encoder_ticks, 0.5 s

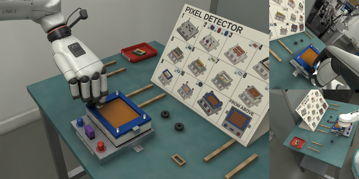R joints -19 1 108 -68 108 84, 491 11 94, -1 0 -100, -7 -100 0, 22, tips 21 36 176, 21 97 178, 9 62 103, -14 58 93, -30 56 84. Torso joints 355. Base. Camera 68 -517 611, 61 52 -59, 64 -77 -2
1833,2056,3274,1278,3272,3009,22,21,36,176,21,97,178,9,62,103,-14,58,93,-30,56,84,355,0,0,2048

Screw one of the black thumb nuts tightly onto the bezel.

1887,1833,3487,1432,2780,2658,22,22,36,176,21,97,178,9,62,106,-14,57,93,-30,56,84,355,0,0,2048
